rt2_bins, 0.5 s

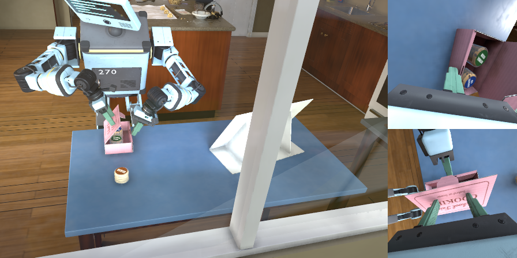R 553 -45 128, -1 45 -89, 100 1 0, 64. L 553 52 46, 0 -50 -87, 0 -87 50, 0. Base. Camera 1836 -43 882, -81 24 -53, 23 97 8

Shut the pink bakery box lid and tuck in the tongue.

0 129 143 115 113 128 128 107 128 128 128 128 128 128 251 128 128 128
